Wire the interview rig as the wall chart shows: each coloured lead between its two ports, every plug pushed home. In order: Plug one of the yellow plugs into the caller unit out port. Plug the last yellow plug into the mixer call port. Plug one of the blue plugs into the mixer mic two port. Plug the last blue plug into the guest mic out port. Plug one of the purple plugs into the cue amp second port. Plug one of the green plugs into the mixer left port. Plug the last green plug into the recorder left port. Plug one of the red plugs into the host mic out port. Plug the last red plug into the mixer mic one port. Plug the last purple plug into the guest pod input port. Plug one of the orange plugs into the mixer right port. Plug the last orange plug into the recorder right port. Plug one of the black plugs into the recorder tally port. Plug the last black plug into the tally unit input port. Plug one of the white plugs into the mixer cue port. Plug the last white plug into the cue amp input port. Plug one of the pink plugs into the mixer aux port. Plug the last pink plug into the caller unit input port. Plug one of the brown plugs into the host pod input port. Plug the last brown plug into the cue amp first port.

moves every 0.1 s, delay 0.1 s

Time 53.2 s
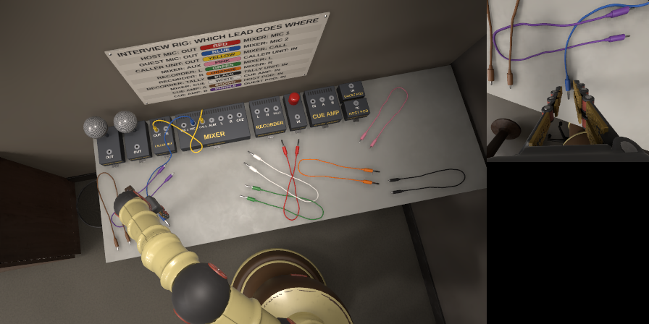C578 R425811266507600494576499565025e483671222

R499513500
R500509499
R501506499
hold
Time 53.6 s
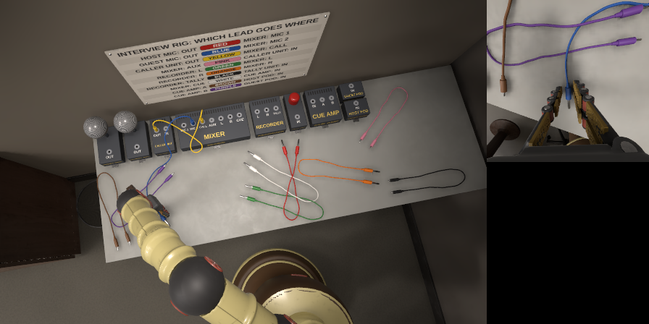C578 R424818267506600494576500565025e481675224

hold
hold
R501500499500500500475
hold
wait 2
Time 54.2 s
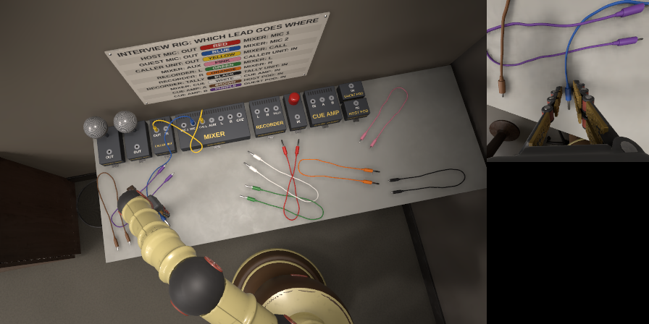C578 R424818267506600494576499565025e481676224

hold
hold
hold
hold
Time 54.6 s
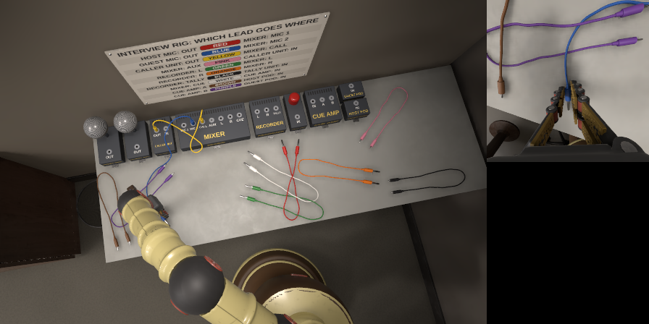C578 R424818267506600494576499565013e481676224

hold
hold
hold
hold
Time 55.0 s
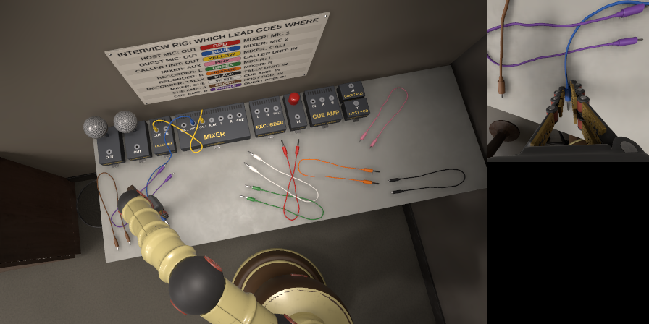C578 R424818267506600494576499565012e481676224

hold
hold
hold
hold
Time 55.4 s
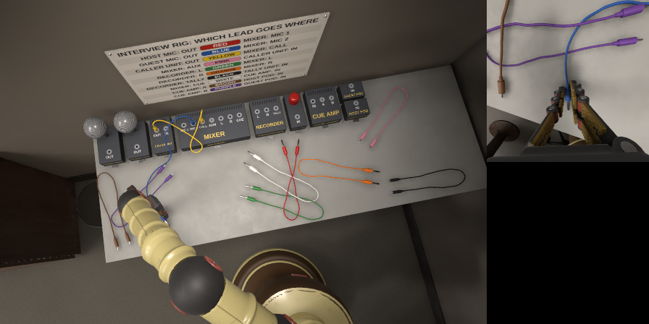C578 R424818267506600494576499565012e481676224

hold
hold
hold
hold
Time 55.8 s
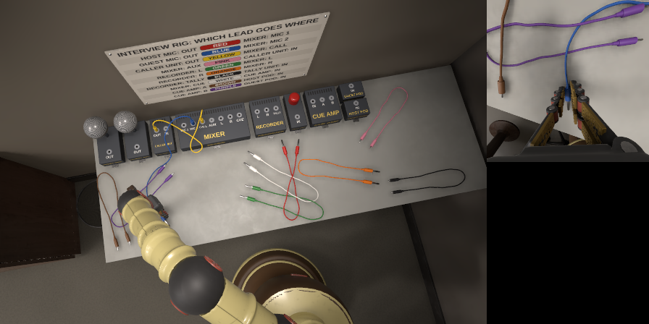C578 R424818267506600494576499565012e481676224

hold
hold
hold
hold
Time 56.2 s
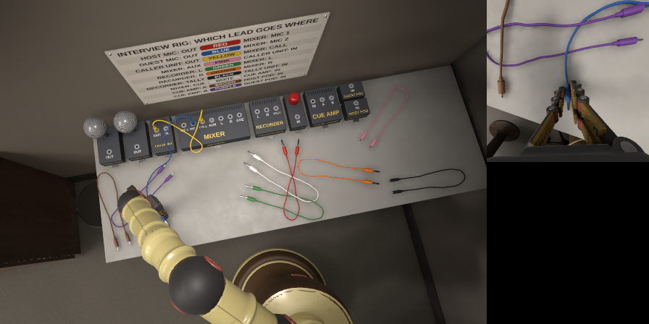C578 R424818267506600494576499565012e481676224

hold
hold
hold
hold
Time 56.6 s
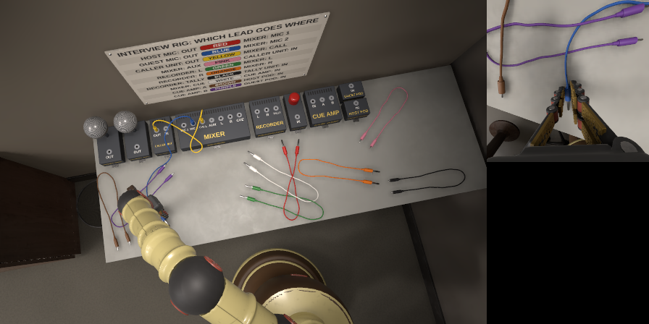C578 R424818267506600494576499565012e481676224

hold
R501484498
R501467498
R501451499
R501446498
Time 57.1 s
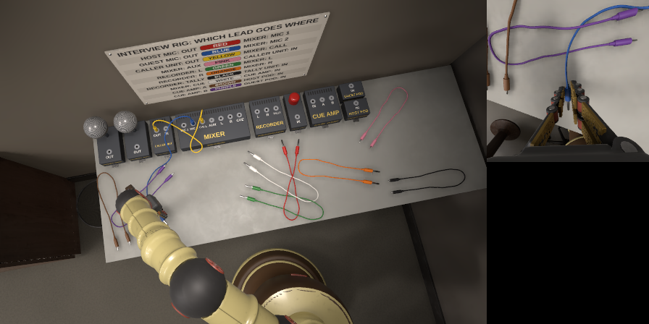C578 R424812267506600494576500565012e483672222

R500447500503500499500
R499453503506501498500
R498465506511502497500
R497475509516503497500
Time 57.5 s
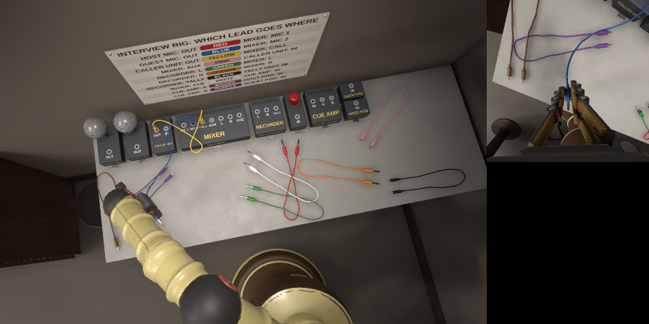C578 R423791267506600499576496565012e489661216

R496480513519504498500
R494482516520505500500
R493486519520505501500
R492490521519505501500
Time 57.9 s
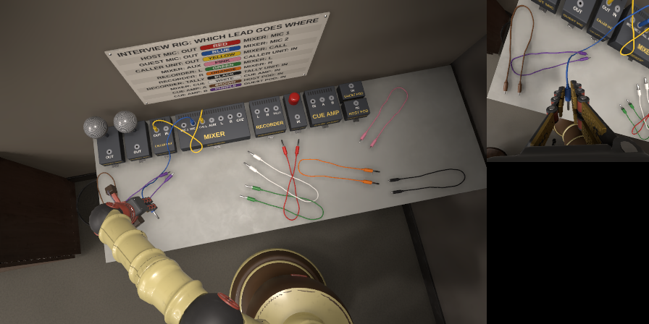C578 R421782273509597523580479557012e490657209

R491493523519505502500
R489495524520505504500
R488497525520504505500
R488497526519504505500
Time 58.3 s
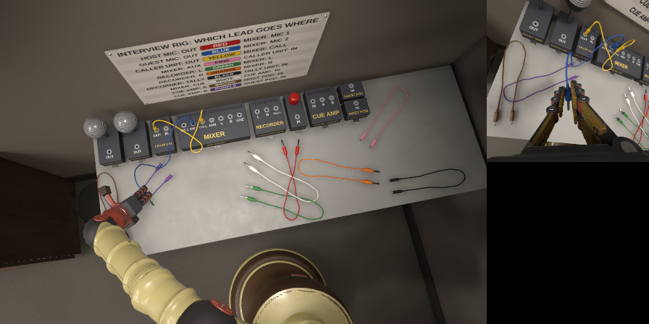C578 R417779283508588548584468543012e487659206

R489499527519504506500
R489500527519504506500
R489500526519503507500
R488499525519502508500
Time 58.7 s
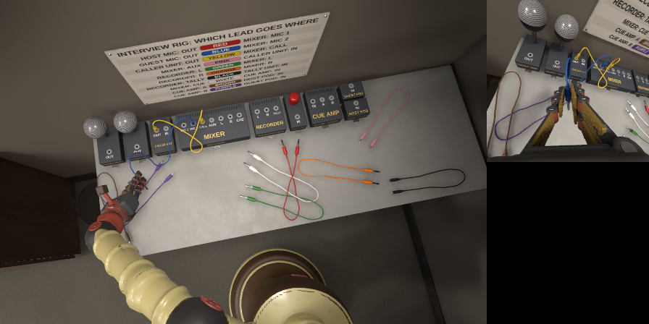C578 R412779295505573568589466529012e482665207

R489500523519501509500
R490502523519501509500
R491504523518501510500
R492504524518500510500
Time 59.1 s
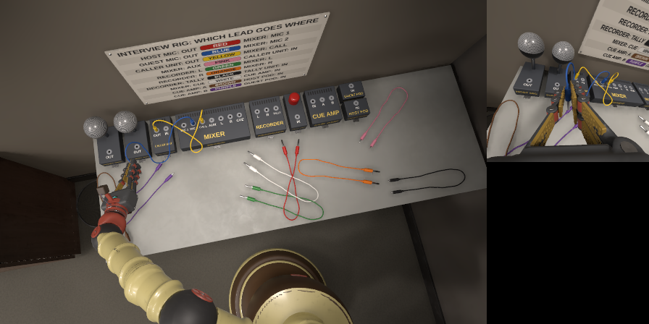C578 R406780306500553585594471518012e477674209

R494505523517499511500
R496506522516498512500
R497507521516496512500
R497507520515495513500
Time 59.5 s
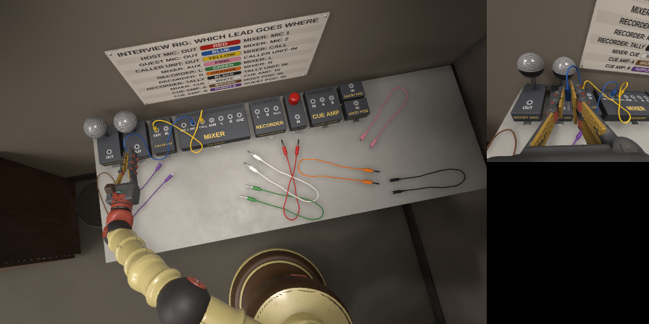C578 R403783316493531595598483512012e473686214

R498509517513495512500
R498510514510495511500
R498515510507496507500
R500520508504498503500
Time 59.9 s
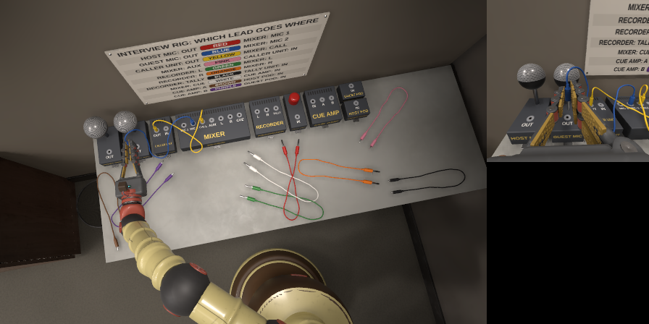C578 R401787324483511598598498517012e471699220

R500518504
R500512501500499501500
R501504500
R502500499
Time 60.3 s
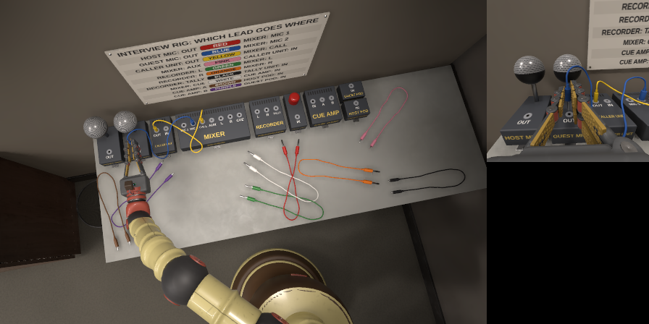C578 R400794327481507598598500519012e470707223

R501498499
hold
hold
R501500499
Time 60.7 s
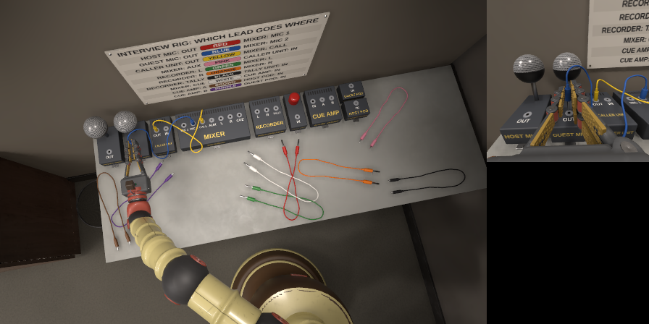C578 R400795327481508598598501519012e470708223

R501502498
R501503498
R501503499
R501502499
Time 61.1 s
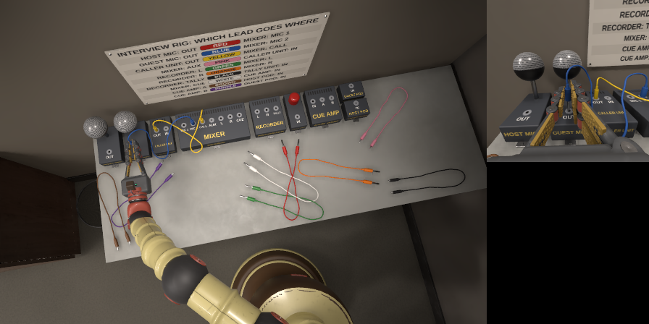C578 R400797327481508598598501519012e469709223

R501503499
R501503499
R501505498
R501505498
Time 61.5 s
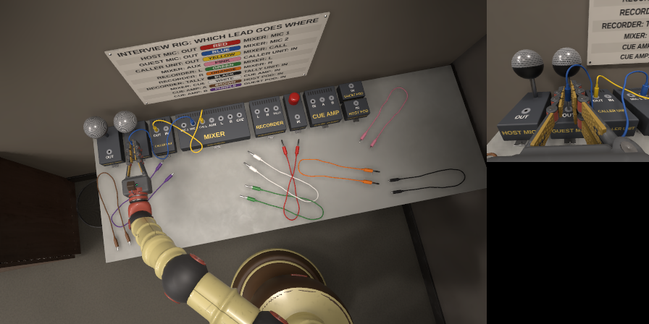C578 R401799327481507598598501519012e469711223

R501504498
R501504498
R501505498
R502506498
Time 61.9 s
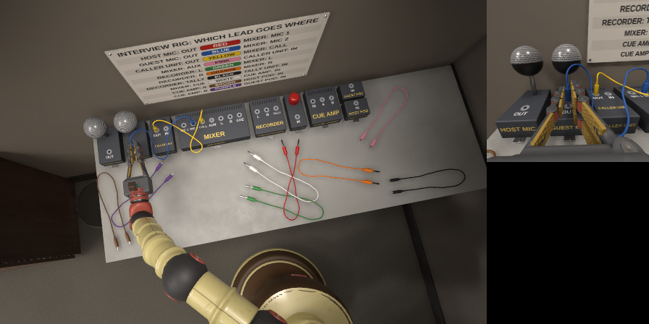C578 R401800327481507598598501519012e468713224

R502506497498500500500
R502506497
R503508496
R503510496
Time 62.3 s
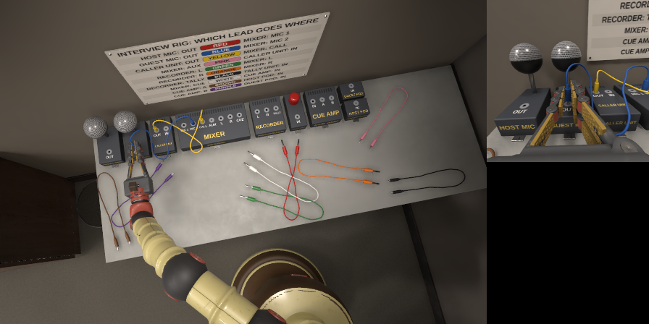C578 R401802327481507598598501519012e468714224

R503512496
R503513497
R503512497
hold
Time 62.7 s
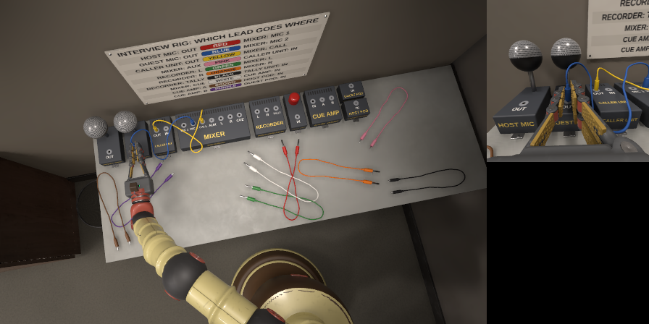C578 R401804327481506598598501519012e468716224

R503507497
hold
hold
R502501497
R502496497
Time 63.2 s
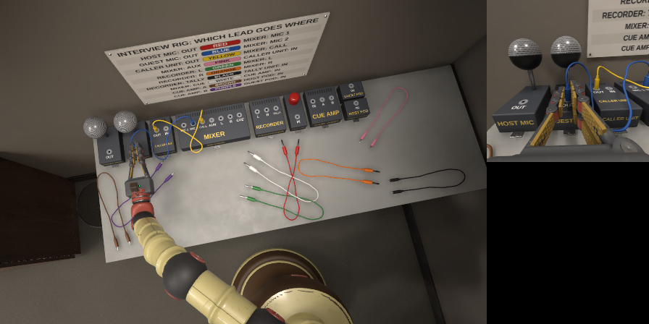C578 R401805327481507598598501519012e467717224

R502495497498500499500
hold
hold
R502496498500500500500
hold
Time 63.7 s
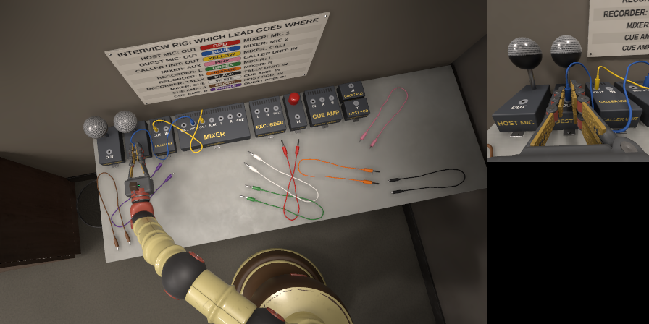C578 R401804327481508598598500519012e468715224

hold
hold
R502496498500500500514
R502496498500500500510
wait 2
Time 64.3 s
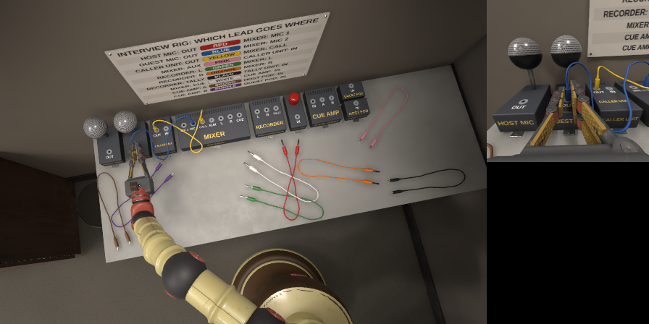C578 R401804327480508598598501520012e468715224

R501497498
hold
hold
hold
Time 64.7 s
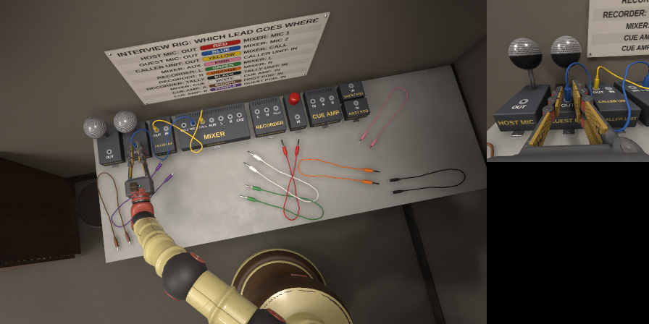C578 R401804327481508598598500519022e468715224

hold
R504492485
R507488471499501499504
R507484468495503496500
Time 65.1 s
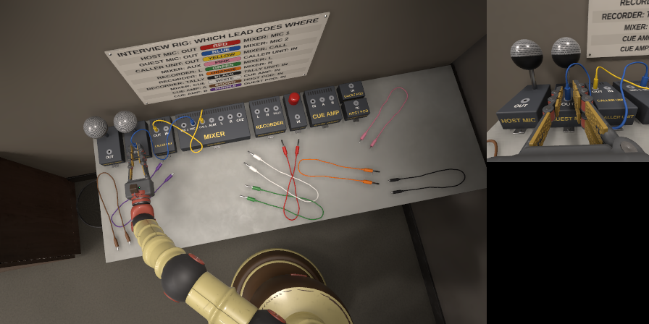C578 R401803323481509598598500519022e468713223

R506483475491506494500
R504482483487507493500
R504484486485508492504
R504483486483507493500
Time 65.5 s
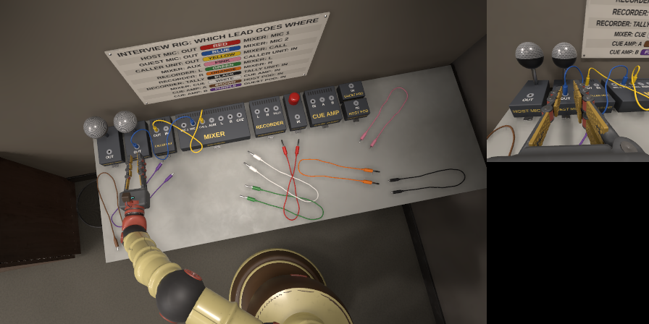C578 R404797314490524597599494512027e469700215

R506483486482506494500
R510482487482506496500
R513485487482506497500
R516487490481505497503
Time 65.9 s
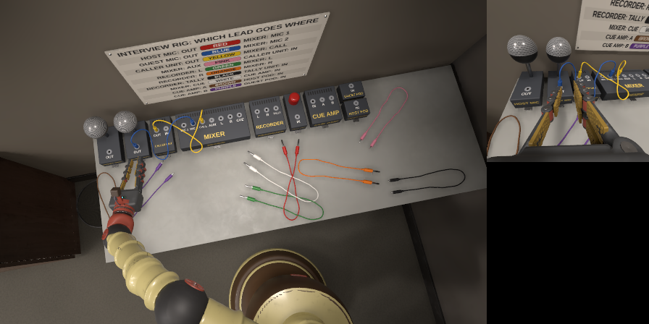C578 R407790308501547588599488506026e472685212

R520490494481505498503
R523494497481506499503
R524497499482507499503
R524499501482507500503
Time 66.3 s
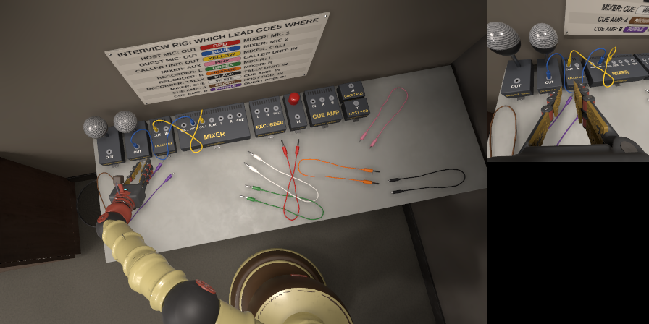C578 R417788307510571570599485501028e480672214

R525501502482506501496
R525502502482506501500
R524503502481506502500
R522505503481506503500
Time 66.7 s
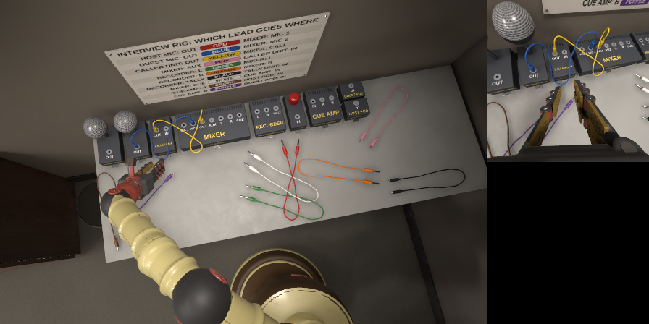C578 R426789308514587548599486496024e486669221

R521508503482505503500
R517511501482504504500
R513512500483503505500
R509512500485502505500
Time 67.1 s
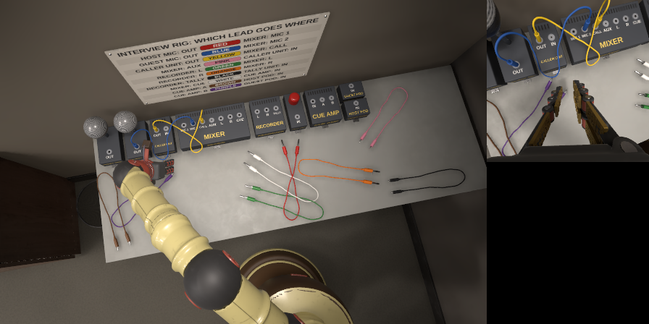C578 R433794309512596526599489493024e489670227

R507512499487502505500
R503511499489501505500
R502510498492502504500
R501505498497513503500
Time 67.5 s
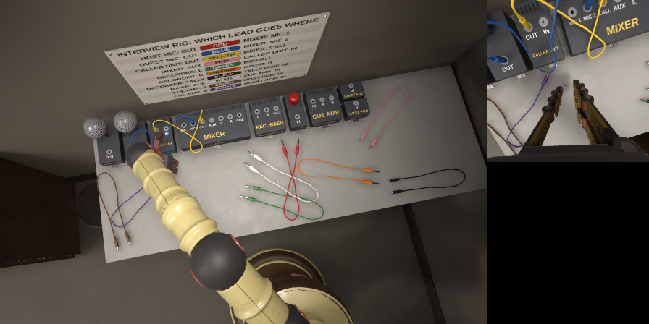C578 R435800309506600506599495491024e491675236

R502501498500527502500
R502497499502540502500
R502497499503548503500
R501498500504552503500
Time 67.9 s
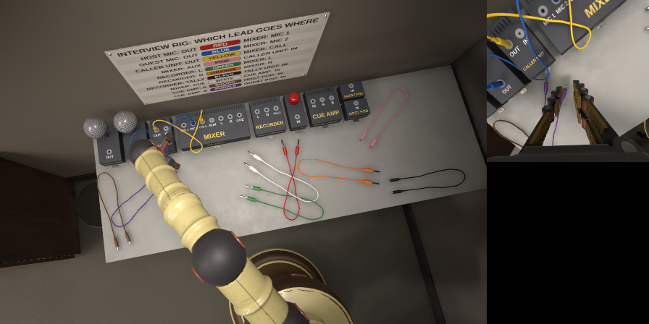C578 R435801309506600505586497449024e491676237

R500498499503553503500
R500498498503553503500
R501498499503552503500
R501498499503552503500
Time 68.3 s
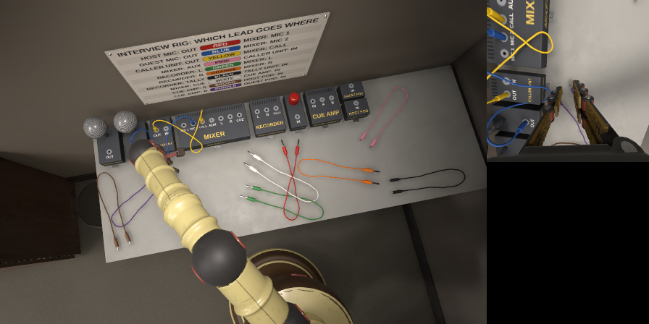C578 R435800309505600505525504403024e491676237

R501498499503553503500
R501498499503553503500
R501499499503553503500
R501499499503553503500
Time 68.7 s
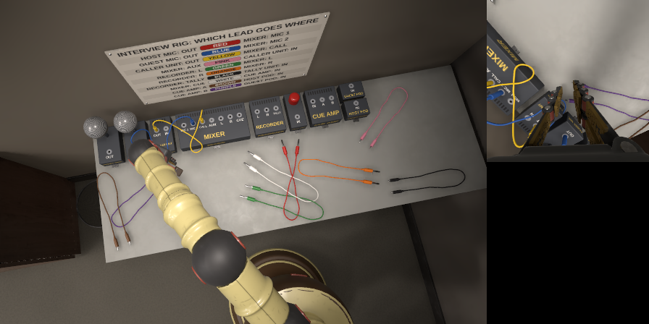C578 R435801309505600506440508420024e491676237

R501498499503553503500
R501497499503553504500
R501497498503553504500
R501498498503553503500
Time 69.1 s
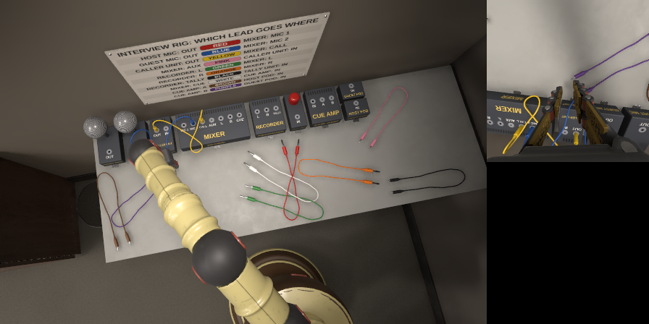C578 R435800309505600506403506477024e491676237

R501498499503552503500
R501498499503548503500
R501498499502542503500
R501498498502530502500
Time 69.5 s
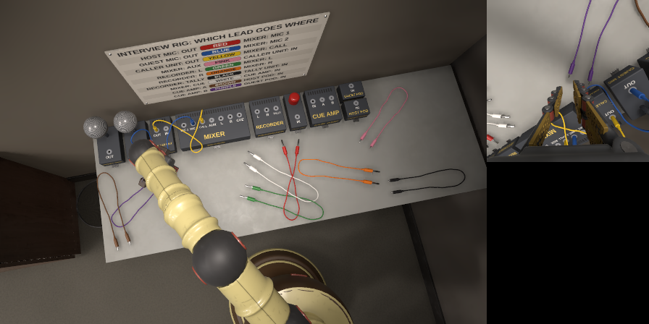C578 R435801309505600506413501549024e491676237

R501498499501519501500
hold
R501498499500502500500
hold
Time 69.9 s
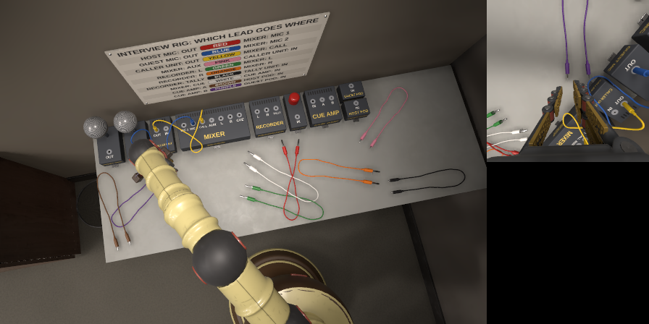C578 R435801309505600506427500568024e491677237

hold
R495504494
R489511488501501500500
R486518484
R486520484500501500500
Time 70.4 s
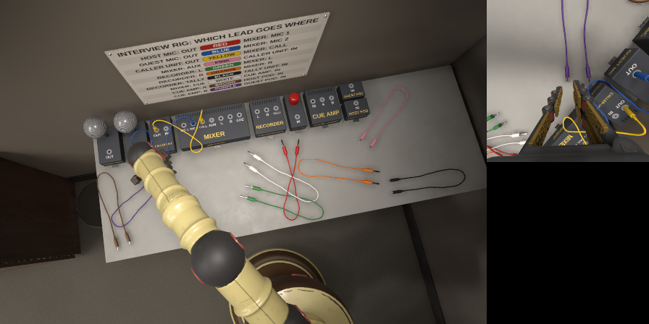C578 R432804306506600507428499569024e488679236

R490521488
R494520492
R498517495
R499513497
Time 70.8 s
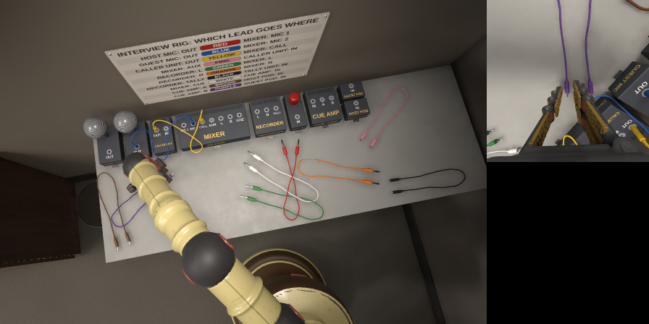C578 R428813302506600506428500569024e485683236

R499508499
R500505498
R501501499
hold
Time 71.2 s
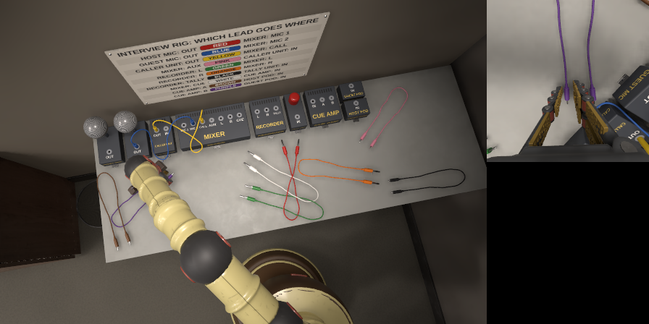C578 R427818301506600506428500569024e484686237

hold
R501500499500500500476
hold
hold
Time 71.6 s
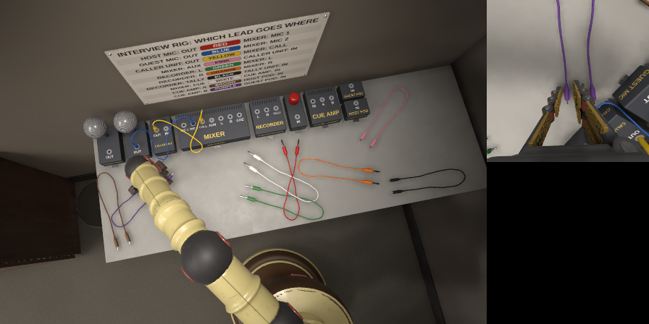C578 R427818301505600506428499569024e484686237

hold
hold
hold
R502499498
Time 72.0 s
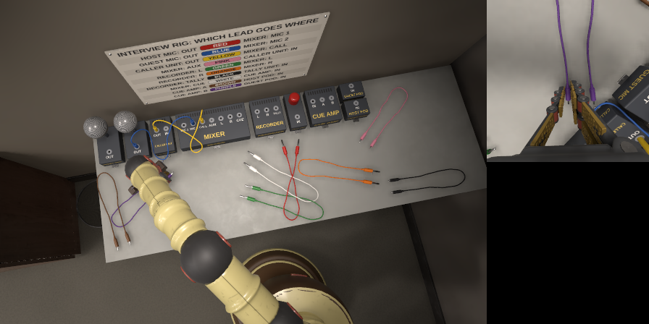C578 R427818301505600506428499569011e484686237

hold
hold
hold
hold
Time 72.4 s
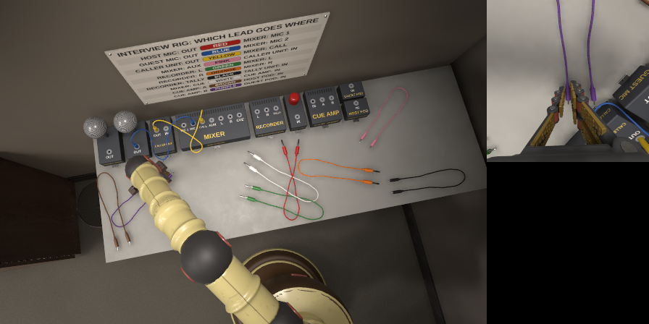C578 R427818301505600506428499569011e484686237

hold
R501482498
R502464498
R504449499
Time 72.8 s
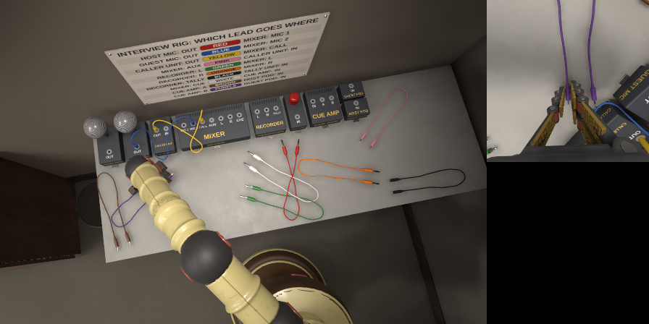C578 R427814301505600506428499569010e485681235

R507446499500501500500
R510444500499502503500
R513444501499503506500
R514443502498505511500
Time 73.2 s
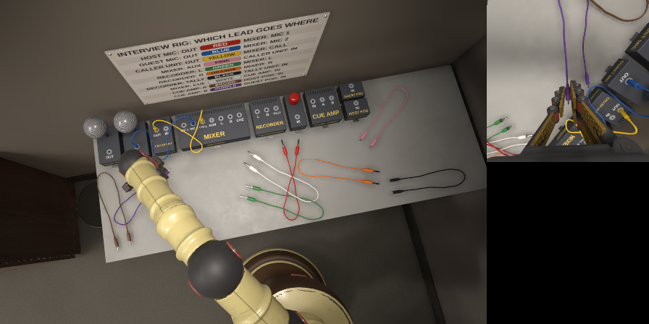C578 R430795301504600507429498570010e491672231

R514443503497508515500
R516445504497509517500
R520448505498509517500
R526452507499510516500
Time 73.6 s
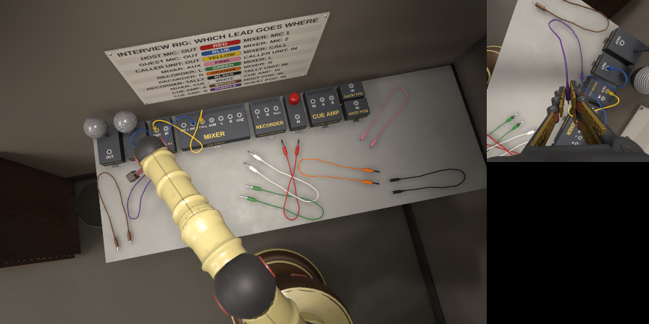C578 R436771303484599504438487577010e506657225

R532457508499512515500
R538464509498513515500
R542470511498514514500
R545478511499514513500
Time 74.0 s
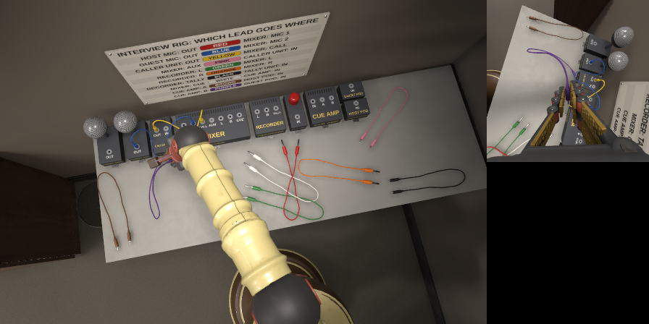C578 R449754306462592507457476587010e523647218

R547484511499515512500
R548491511498515511500
R549495512498515510500
R549500513498516510500
